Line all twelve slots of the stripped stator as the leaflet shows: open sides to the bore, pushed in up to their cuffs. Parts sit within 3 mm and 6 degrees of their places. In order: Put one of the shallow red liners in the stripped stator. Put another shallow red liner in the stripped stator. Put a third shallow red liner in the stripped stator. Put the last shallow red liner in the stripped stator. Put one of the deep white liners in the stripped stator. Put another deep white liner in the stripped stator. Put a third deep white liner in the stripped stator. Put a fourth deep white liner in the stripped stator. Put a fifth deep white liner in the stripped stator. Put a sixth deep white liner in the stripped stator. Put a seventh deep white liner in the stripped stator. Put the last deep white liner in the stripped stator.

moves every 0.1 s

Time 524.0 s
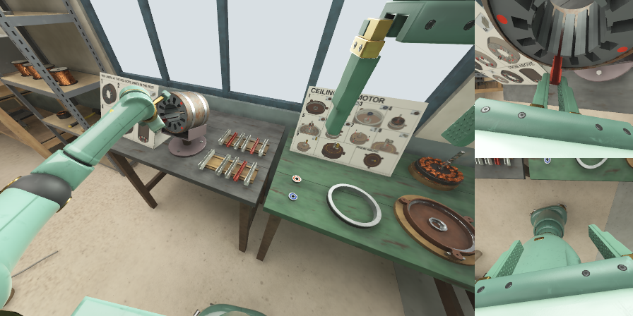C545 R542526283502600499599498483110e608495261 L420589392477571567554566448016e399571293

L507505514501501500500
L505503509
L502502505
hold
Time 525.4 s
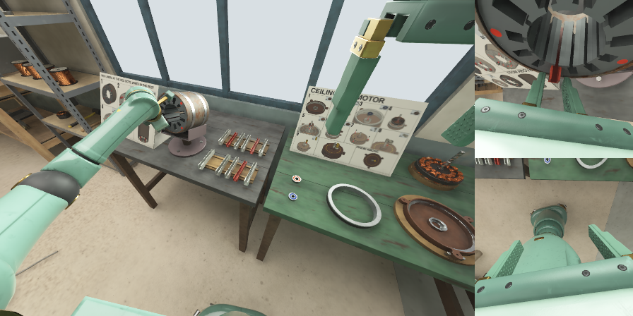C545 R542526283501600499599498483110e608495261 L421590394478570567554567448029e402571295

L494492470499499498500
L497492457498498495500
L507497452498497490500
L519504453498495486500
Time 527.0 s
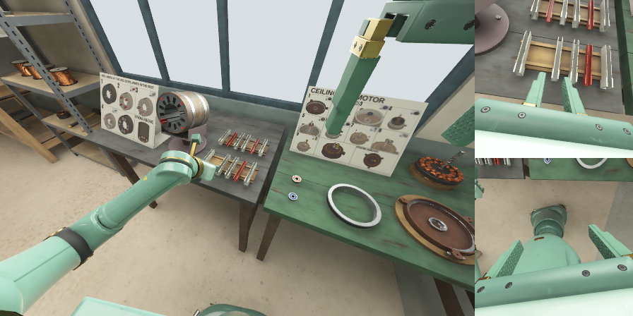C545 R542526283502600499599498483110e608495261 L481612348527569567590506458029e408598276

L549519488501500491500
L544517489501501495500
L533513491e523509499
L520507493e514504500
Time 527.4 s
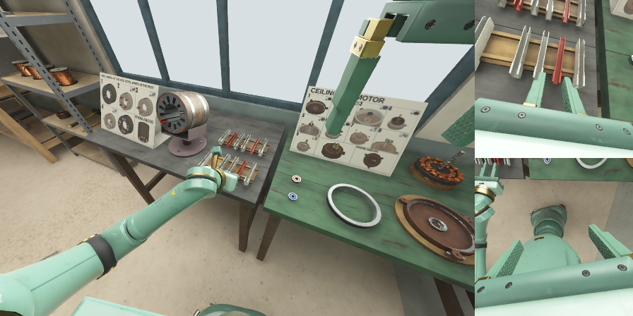C545 R542526283501600499599498483110e608495261 L497618344531567567590501457029e421605274

L509503496
hold
hold
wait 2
L500503502
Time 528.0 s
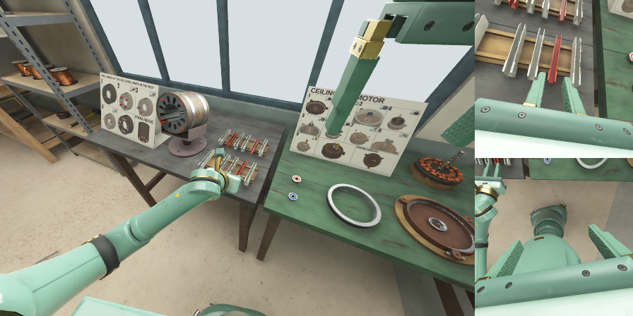C545 R542526283501600499599498483110e608496261 L499619344532567567590501457029e422605274

L501507505
L502513507
L503516507
L502517505
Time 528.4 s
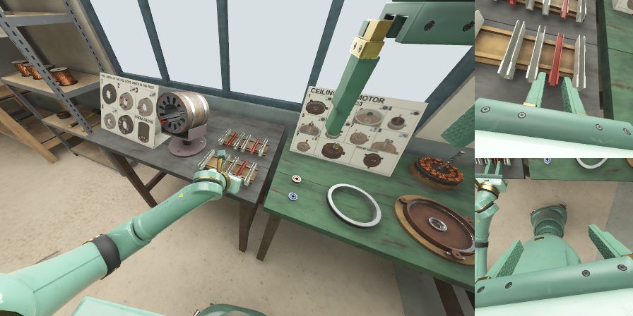C545 R542526283501600499599498483110e608496261 L500624346531567567590501457029e423605274

L501514502
L501510500
L501506500
hold
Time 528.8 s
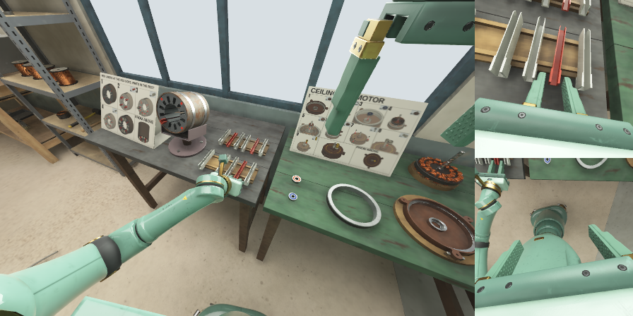C545 R542526283501600499599498483110e608496261 L500629347531567567590501457029e423606273

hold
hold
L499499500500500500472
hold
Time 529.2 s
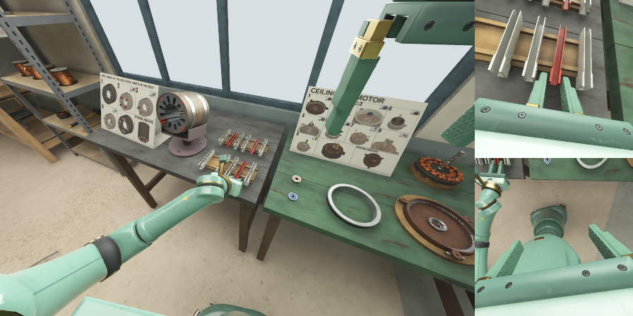C545 R542526283501600499599498483110e608496261 L500629347532567567590501457016e423606273

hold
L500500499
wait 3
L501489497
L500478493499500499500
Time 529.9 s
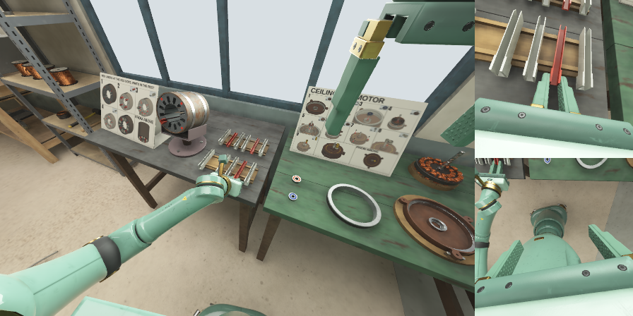C545 R542526283501600499599498483110e608496261 L500628347532567567590501457015e423606273

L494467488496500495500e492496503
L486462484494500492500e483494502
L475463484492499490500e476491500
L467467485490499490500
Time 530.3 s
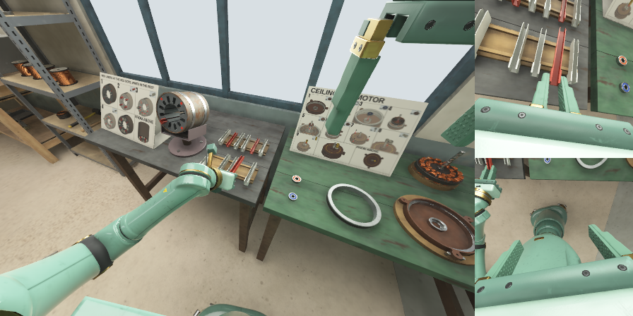C545 R542526283501600499599499483110e608495261 L494613341538568562590488458016e417604273

L462470486489499491500
L459473488488499492500
L456477492489498492500
L454478495489498492500
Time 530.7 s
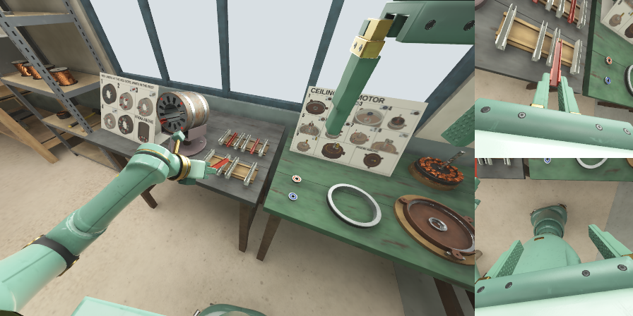C545 R542526283501600499599499483110e608496261 L480603336545572553588472462016e400595271

L454479497490498492500
L454479500490498492500e462469485
L454480504490498492500e469471486
L454480507490497492500e473472488
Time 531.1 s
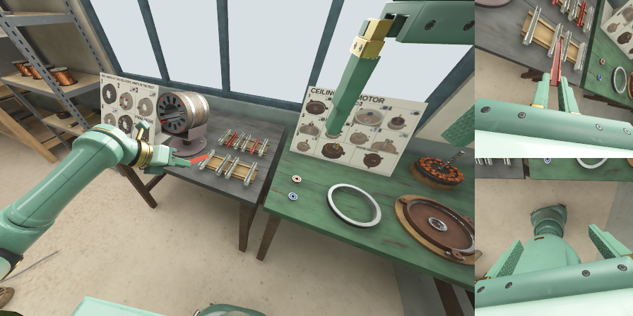C545 R542526283501600499599499483110e608496261 L459593336553573543585456471015e384582266

L455480511489496492500e478473491
L456480515489496492500e485475497
L460481520490496492500e491479504
L463483525490496492500e497483512
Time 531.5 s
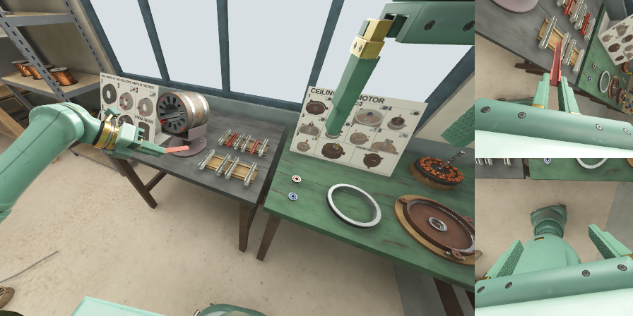C545 R542526283501600499599499483110e608496261 L442586340559573535581444482015e377572264

L469487533491496493500e505489522
L475490539493496494500e513495530
L487496539
L498502534
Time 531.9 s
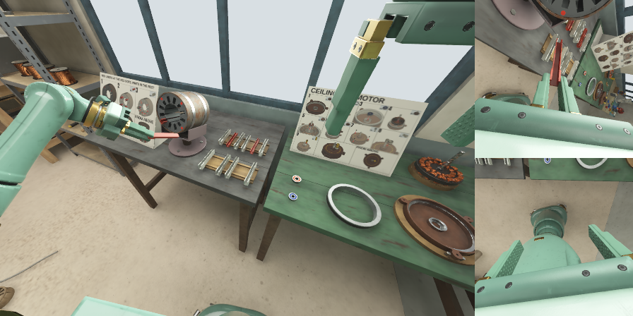C545 R542526283502600499599498483110e608495261 L430581354565570529575434493015e382569275

L504504525
L504504515
L502502506
L501501502500500500500
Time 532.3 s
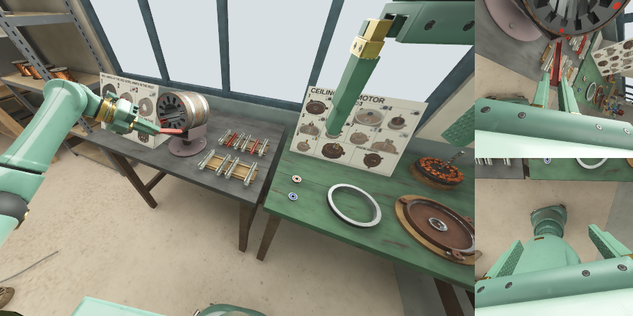C545 R542526283502600499599498483110e608495261 L431583364564571530575434493015e386570281

hold
hold
L499498492502499500500
L497497486503497499500
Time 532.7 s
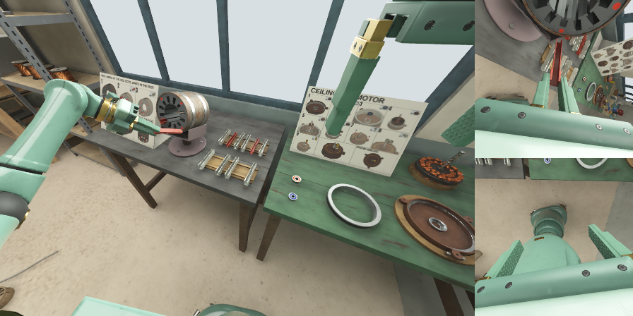C545 R542526283501600499599498483110e608495261 L431583364564571529575434493015e386570280

L497497487506494499500
L498498493509491499500
L499497499511490499500
L498496502511491499500
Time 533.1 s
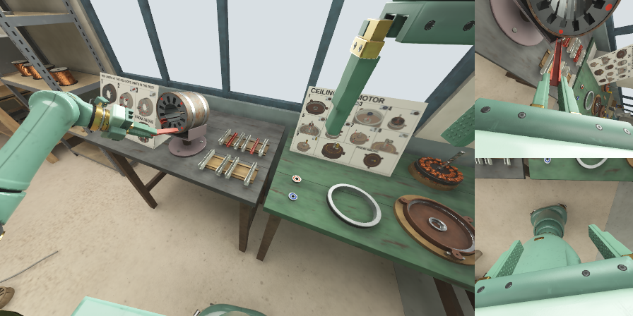C545 R542526283501600499599498483110e608496261 L430582360561565546575434494015e381573271

L498496503508493499500
L498498502505496499500e503510494
hold
L500500500501499500500
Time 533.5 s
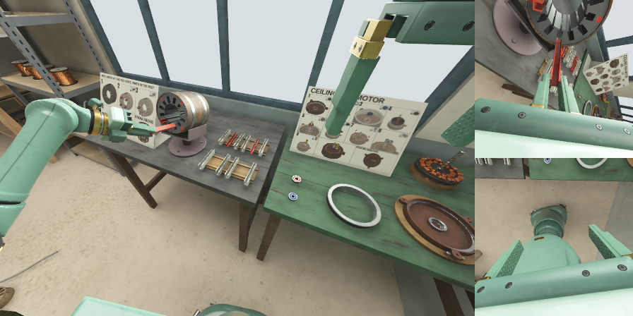C545 R542526283501600499599498483110e608496261 L430581361558560555575434494015e381577267

hold
hold
L502500502
L503502505
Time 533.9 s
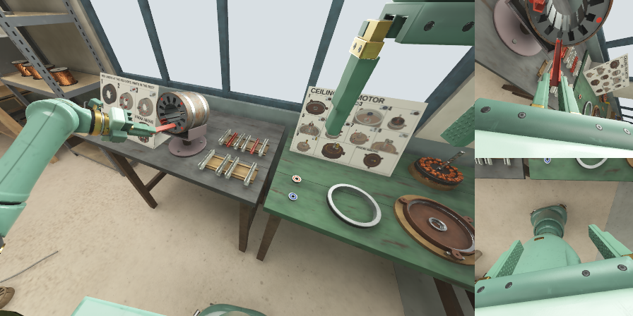C545 R542526283501600499599498483110e608496261 L430581361558560555575434494015e381577268

L504503507
L504503508
L503502506
L502501503
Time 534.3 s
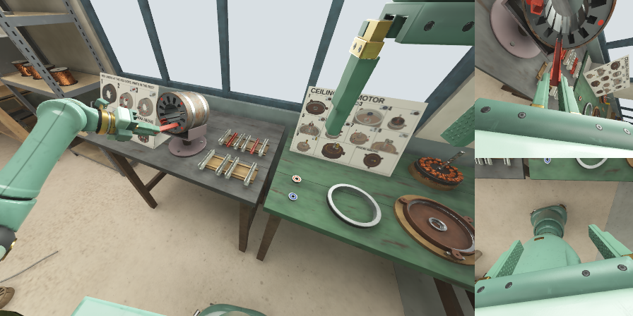C545 R542526283501600499599498483110e608496261 L431583364558560555575434494015e383578270

L500500501
hold
L500500500
hold
hold
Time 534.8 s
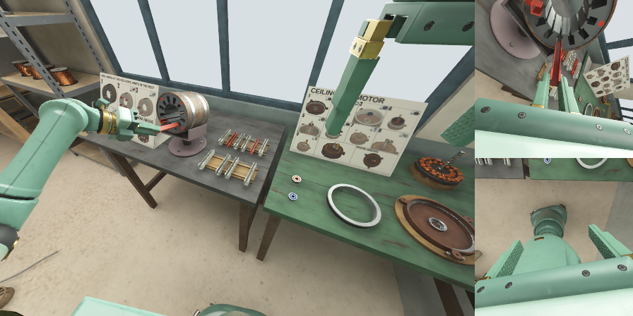C545 R542526283501600499599498483110e608496261 L432583365558560555575434494015e384578271

L501500502
L502501504
L503501505
L503501505
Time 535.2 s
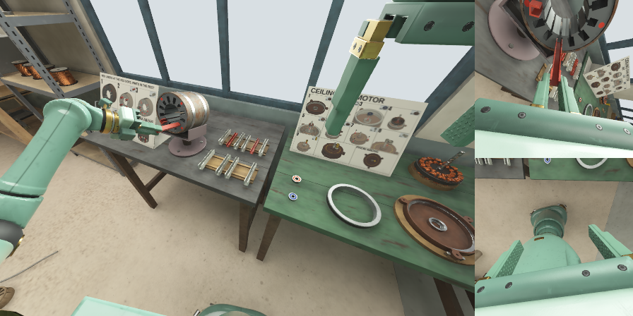C545 R542526283501600499599498483110e608496261 L433583367558560555575434494015e385578272

L502501504
L501501503
hold
hold
hold
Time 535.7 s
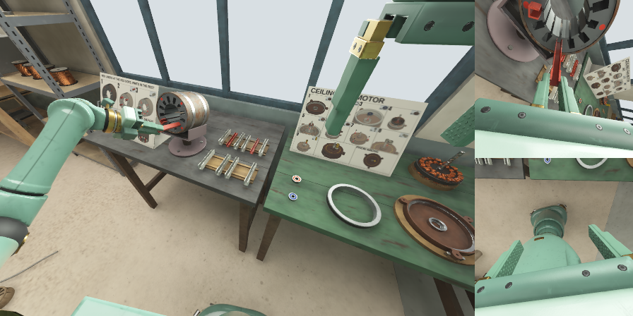C545 R542526283501600499599498483110e608496261 L433584368558560555575434494015e386579273

L502501505
L505504511
L508507518
L511510523
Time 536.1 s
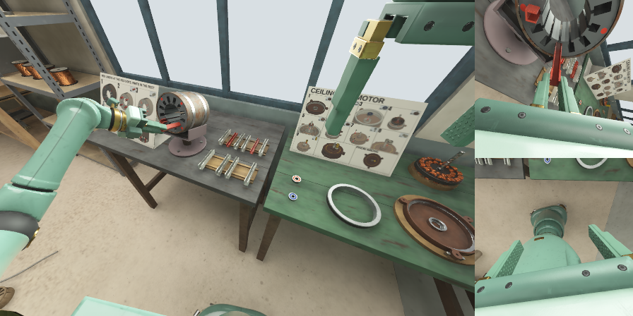C545 R542526283502600499599498483110e608496261 L435586372558560555575434494015e389580277

L511510526
L511510525
L510509522
L509507519
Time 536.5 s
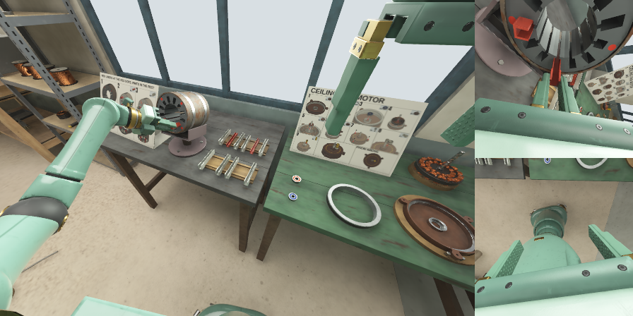C545 R542526283502600499599498483110e608496261 L440590383558560555575434494015e398581285

L506505514
L504504510
hold
hold
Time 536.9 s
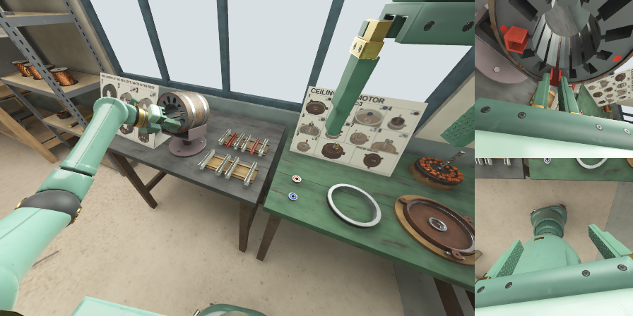C545 R542526283502600499599498483110e608496261 L441592387558560555575434494015e401580289

hold
hold
L501500501500500500515
hold
hold
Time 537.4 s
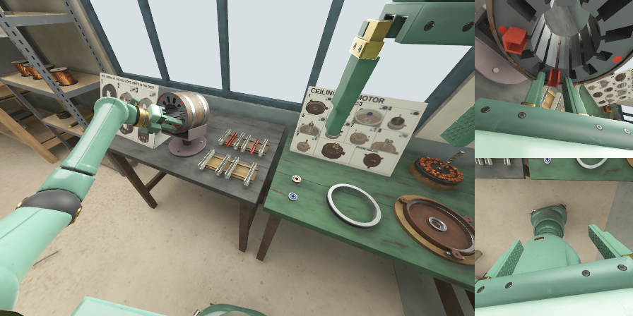C545 R542526283501600499599498483110e608496261 L442592387558560555575434494030e402580289

L499499499
L499498498
L497496493
L495495486
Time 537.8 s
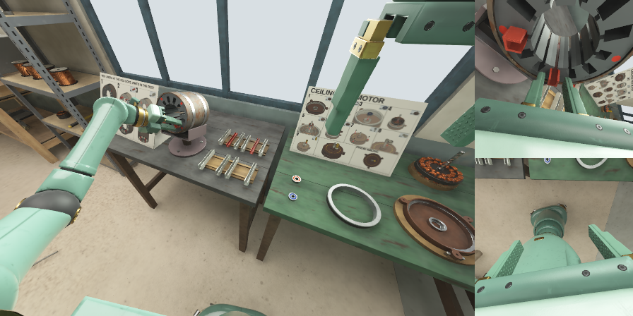C545 R542526283501600499599498483110e608496261 L441591386558560555575434494030e401580288

L495496472501501502500e482507479
L498499460502502504500e477508470
L507507458503504509500e480508470
L517514464505505512500
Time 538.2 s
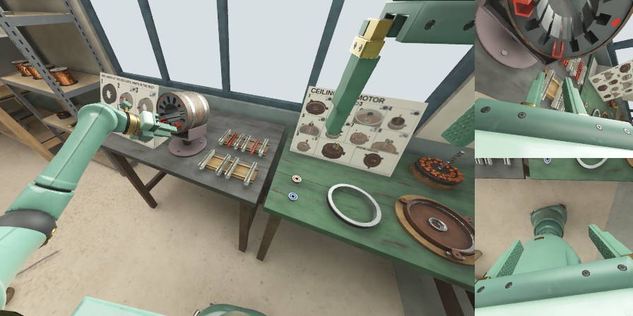C545 R542526283501600499599498483110e609496261 L441591372555562556579440490030e392583278

L527522474505506514500
L534525484505506515500
L538526496505506514500
L540525506504506513500
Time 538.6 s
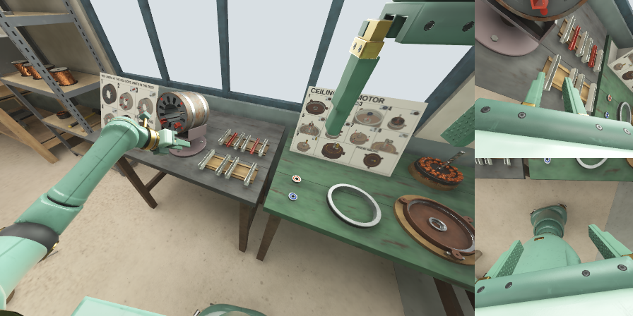C545 R542526283501600499599498483110e608496261 L453601365546568557588458479030e395588275

L539523515504506513500
L538520522504505512500
L537518528505505511500
L535517532505505511500
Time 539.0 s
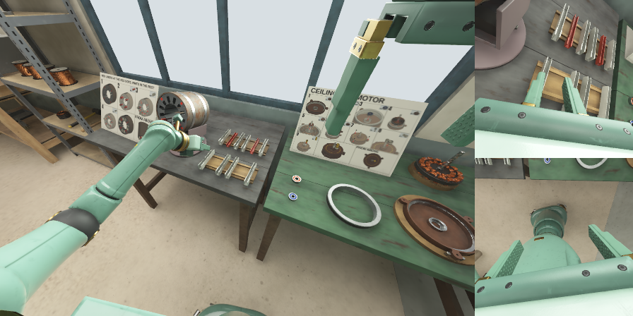C545 R542526283502600499599498483110e608495261 L470610374538572558592476470030e411592285

L533515534504505511500
L531512536504504511500
L528510536505504511500
L526509533505504510500
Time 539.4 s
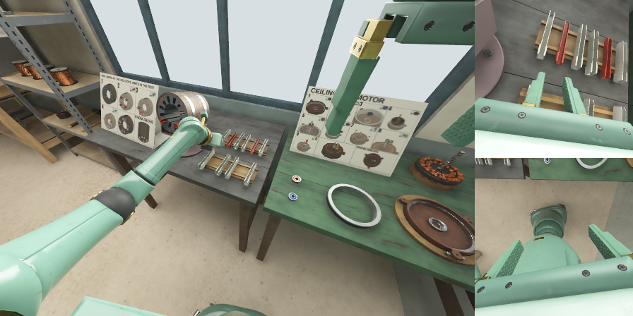C545 R542526283502600499599498483110e608495261 L482616388531574559592491463030e429587297

L518507524503503507500
L512505514502501504500
L505502506
L501500502
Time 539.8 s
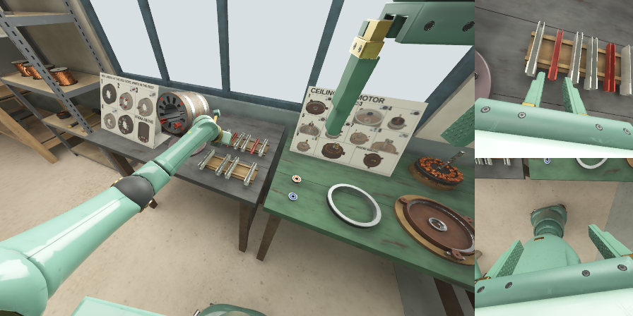C545 R542526283502600499599498483110e608495261 L489619397526575561591501460030e438583301

hold
hold
L500503502
L501508504
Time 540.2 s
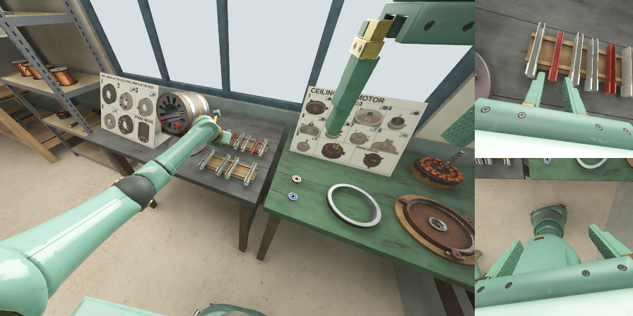C545 R542526283501600499599498483110e608496261 L489620398526575561592501460030e439583301

L503513506
L503516507
L503516505
L501514503
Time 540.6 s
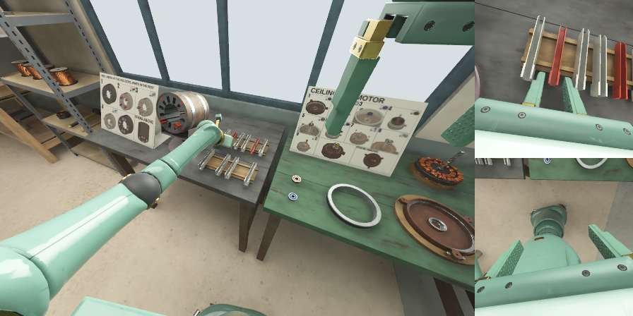C545 R542526283501600499599498483110e608496261 L490626400526575561592501460030e443582302

L500511501501501500500
L500506500
L499503499500500500500
hold
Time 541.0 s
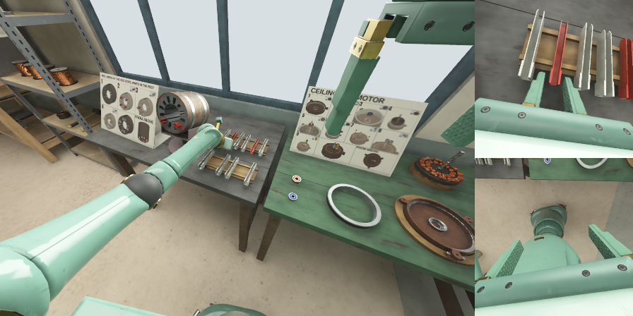C545 R542526283501600499599498483110e608496261 L490629400527574561591501459030e444582302

L500499500500500500470
L500499500
hold
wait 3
L498490495501500502500
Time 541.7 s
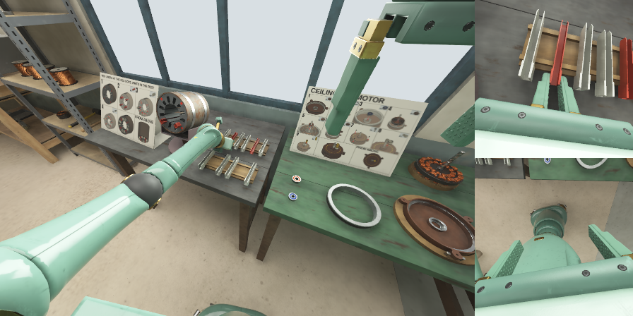C545 R542526283501600499599498483110e608496261 L490629400527574561591501459015e444582302

L495480489502500505500
L492473483504500510500
L489470479505500514500
L489470478506500517500
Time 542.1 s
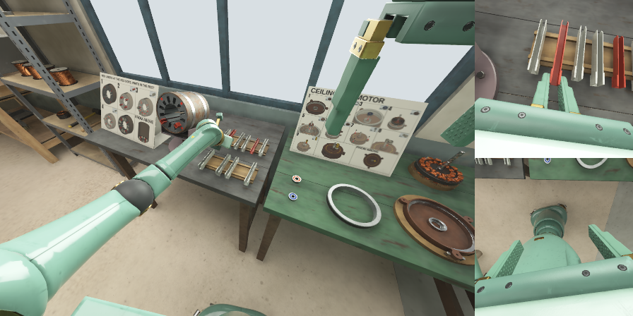C545 R542526283501600499599498483110e608496261 L487619394517574565590515459015e437585299

L489471478506500518500
L488472478505500519500
L487471478505500519500
L485471478504500519500
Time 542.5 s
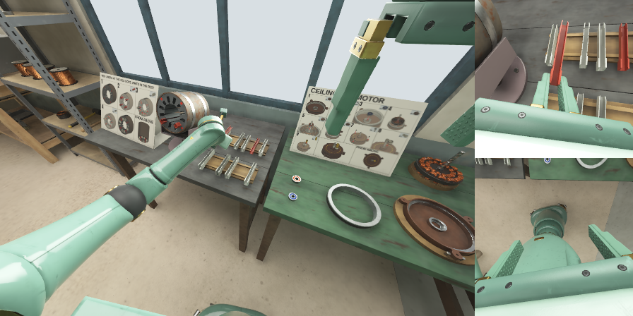C545 R542526283501600499599499483110e608496261 L482606385499570572583541461015e434587297

L483470477504500519500
L482470477504500518500
L481470477504501519500
L480471478504501519500
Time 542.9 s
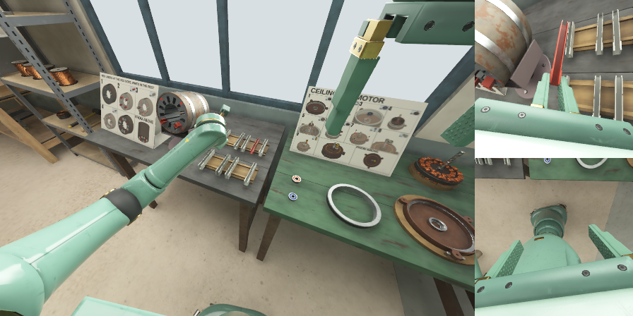C545 R542526283501600499599498483110e608496261 L475593375483563576568563463015e431589296

L479471478504501519500e493501498
L479472479504501519500
L478472480505502519500
L476474481505502518500
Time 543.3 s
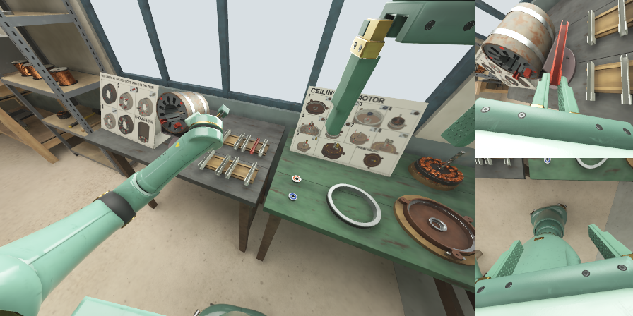C545 R542526283501600499599499483110e608496261 L466581367470551581548581467015e427589294

L475474482504502519500
L474476485504502519500
L473477487504502519500
L472478488504503519500e469487497
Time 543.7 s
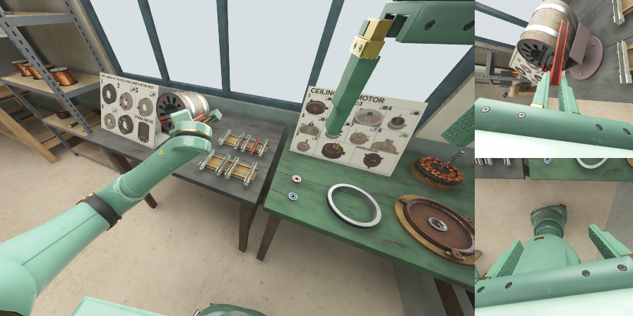C545 R542526283501600499599499483110e608496261 L456571360461536585523593471015e419588293

L473480490504503518500e465483497
L473482492505503518500
L473483494505504518500
L472485496504504518500
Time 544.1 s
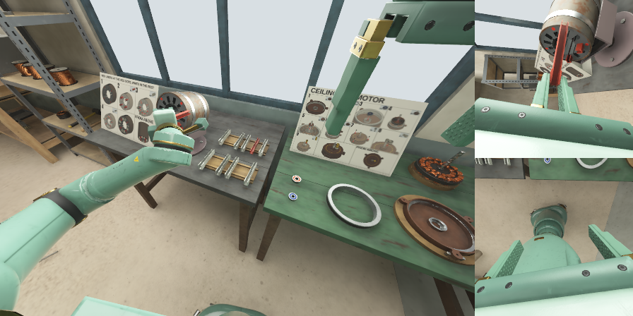C545 R542526283501600499599499483110e608496261 L445563357458519589496597477015e403580290

L472486498504504518500
L473488500504504518500
L474490502504505517500
L475491504504505517500
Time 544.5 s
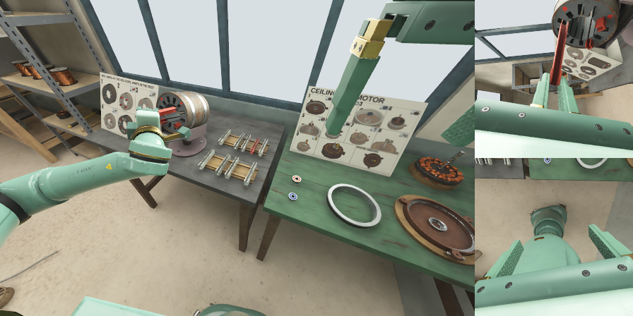C545 R542526283501600499599499483110e608496261 L434558357461503592470594484015e387567284

L476493506503506517500
L477494508504506518500
L478496510505506517500
L480498512505506517500
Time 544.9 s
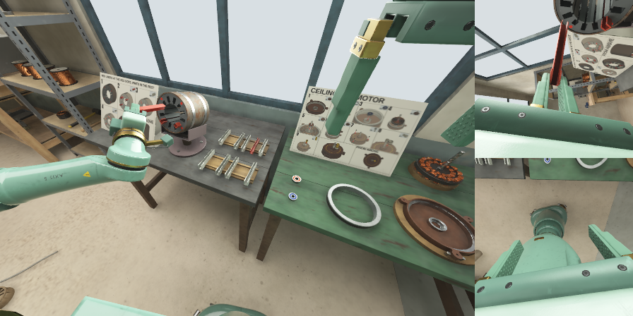C545 R542526283501600499599499483110e608496261 L424555360470488595446584493015e377556275

L481500514505506517500
L482502519505506516500
L483505525505506515500
L488509530503504509500
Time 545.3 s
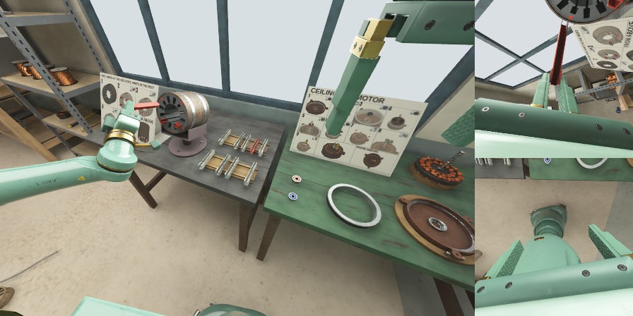C545 R542526283501600499599498483110e608496261 L417556368482475595427569504015e373553271

L495512531501502504500e509505515
L501509524
L504505515
L503502507
